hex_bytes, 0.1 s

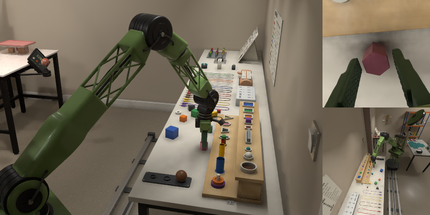R 203 797 1457, 0 100 0, -6 0 -100, 47. Base. Camera 826, 0 38 92, 100 0 0

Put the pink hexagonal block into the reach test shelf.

8008008278008008008BA800800800
